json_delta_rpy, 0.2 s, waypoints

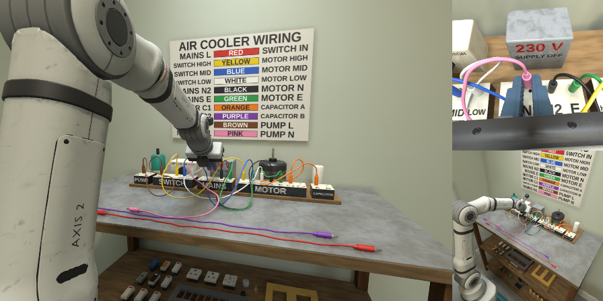R 681 11 87, 76 0 -64, 1 -100 1, 10. Camera -55 -208 248, 97 22 -14, 22 -97 0

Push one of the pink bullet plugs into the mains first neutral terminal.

{"arm": {"position": {"x": -1.0, "y": -0.9, "z": -1.2}, "grip": 0.00}}
